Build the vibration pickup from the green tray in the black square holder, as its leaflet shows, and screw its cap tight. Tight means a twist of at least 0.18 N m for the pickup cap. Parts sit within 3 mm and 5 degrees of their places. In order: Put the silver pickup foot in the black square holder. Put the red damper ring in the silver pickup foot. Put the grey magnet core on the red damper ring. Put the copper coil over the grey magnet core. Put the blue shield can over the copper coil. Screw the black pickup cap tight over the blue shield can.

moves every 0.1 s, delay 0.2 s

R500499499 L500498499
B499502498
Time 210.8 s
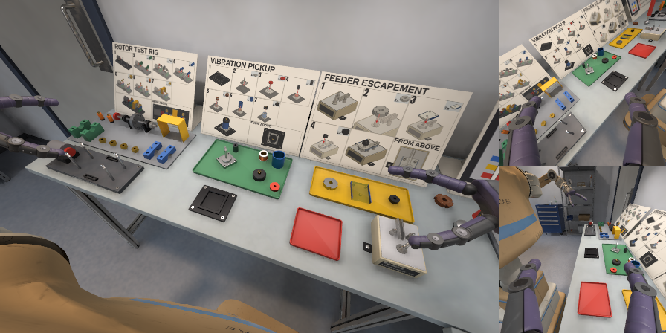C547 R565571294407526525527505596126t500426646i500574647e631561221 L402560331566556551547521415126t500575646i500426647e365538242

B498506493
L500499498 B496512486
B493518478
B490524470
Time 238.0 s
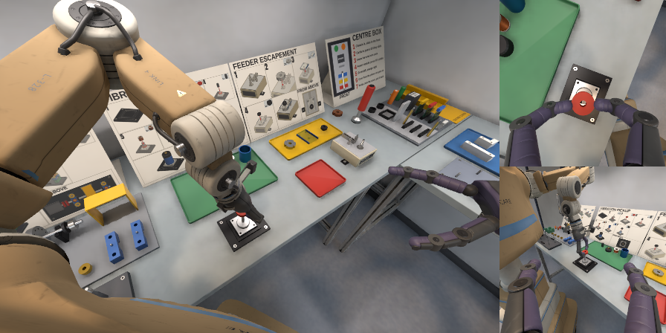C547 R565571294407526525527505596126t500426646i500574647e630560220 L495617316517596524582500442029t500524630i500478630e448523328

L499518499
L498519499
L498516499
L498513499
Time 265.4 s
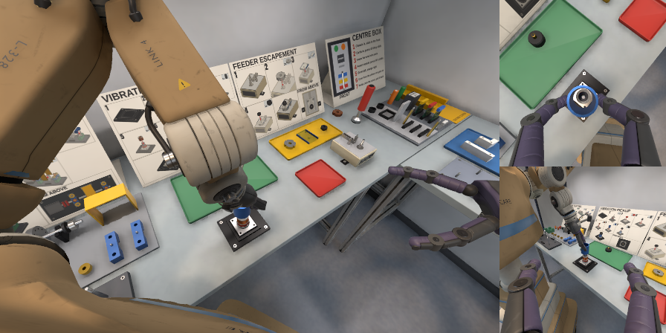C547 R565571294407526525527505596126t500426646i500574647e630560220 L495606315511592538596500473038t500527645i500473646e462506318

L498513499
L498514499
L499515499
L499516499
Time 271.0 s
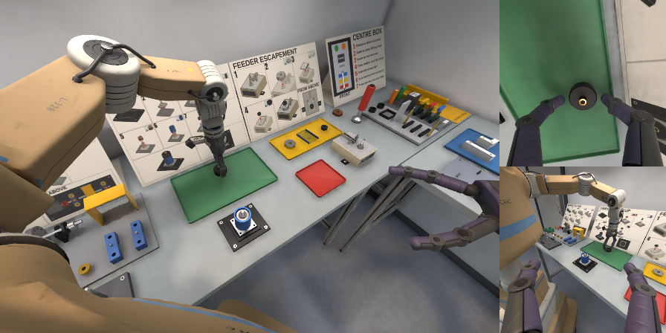C547 R565571294407526525527505596126t500426646i500574647e630560219 L474630367500600500465500594054t500536646i500465647e441536330

L499500498t500488496i500520494
Lt500478492i500533487
Lt500474490i500537484
L499497498t500473490i500538484
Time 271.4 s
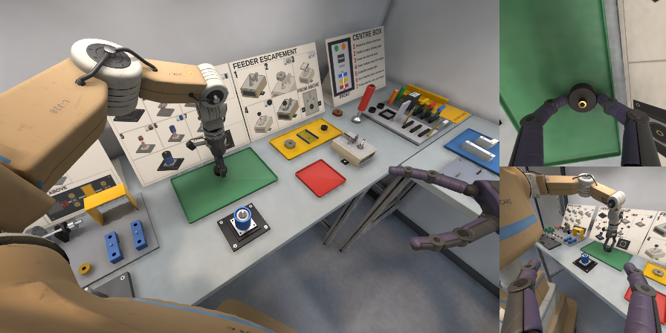C547 R565571294407526525527505596126t500426646i500574647e630560219 L474631367500600500465500594042t500529646i500471647e441537330

L499493498
L499488499
L499484499
L499484498
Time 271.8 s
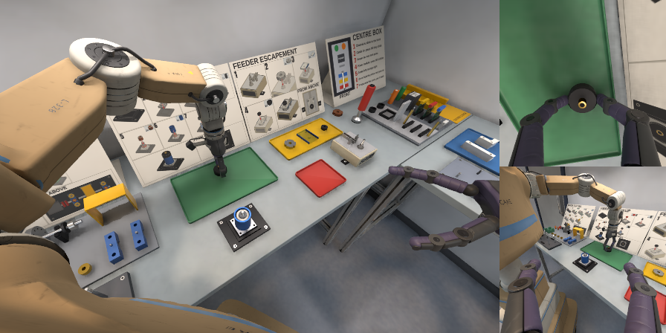C547 R565571294407526525527505596126t500426646i500574647e630560219 L474630367500600500465500594040t500528646i500472646e440536330

L499485498
L499490499
hold
hold
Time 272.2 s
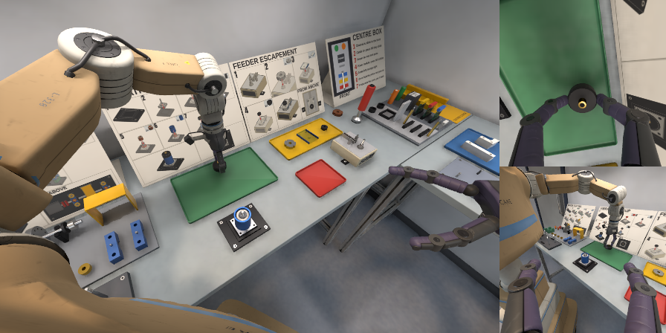C547 R565571294407526525527505596126t500426646i500574647e630560219 L474624367500600500465500594040t500528646i500472646e439533330

L499499498
hold
L499498498500499500500
L499496499500496500500
L499492498500493499500
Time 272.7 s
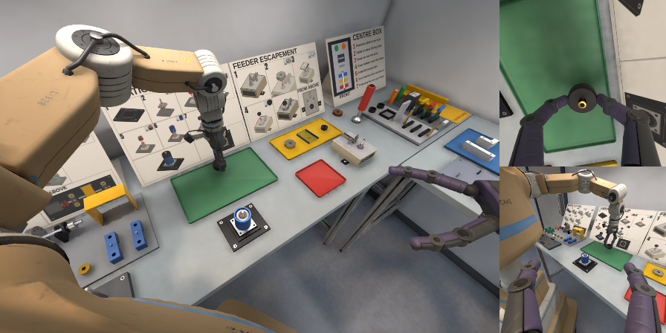C547 R565571294407526525527505596126t500426646i500574647e630560219 L474623367500600500465500594040t500528646i500472646e439532330

L500489495500489499500
L502487490500485500500
L508484478500475500500e496491499
L513481465499464500500e495484498
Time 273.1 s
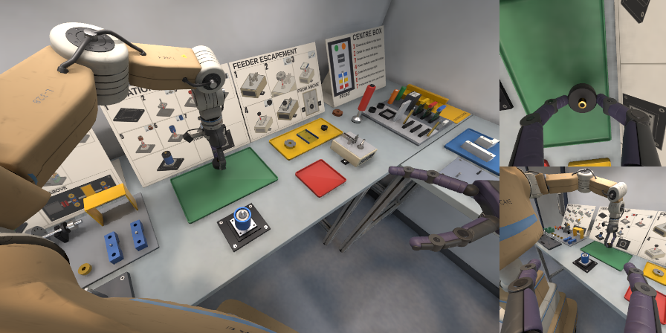C547 R565571294407526525527505596126t500426646i500574647e630560219 L474621366501600500456500590040t500528646i500472646e438531330

L517481455499456500500e497480497
L518482449499452500500e501482497
L519485447499451500500e505485497
L520487446499451500500e513484496
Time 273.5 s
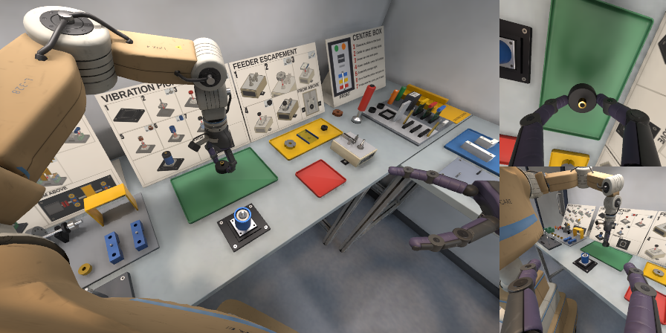C547 R565571294407526525527505596126t500426646i500574647e630560219 L480614354501600501420500560040t500528646i500472646e435525329

L520490446499453500500e518487496
L521492446499455500500e522488496
L519497450498460500500e523493497
L515501457498466500500e522499498
